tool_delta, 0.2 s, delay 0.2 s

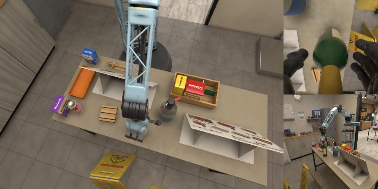R -43 814 172, 0 100 0, -30 0 -95, 100, tips 0 -62 176, 30 61 178, 0 61 178, -30 61 178. Camera 1003, -4 92 38, 100 4 0

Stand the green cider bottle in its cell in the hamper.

R500499500500500500457t500543493i500473498m500473498r500473498
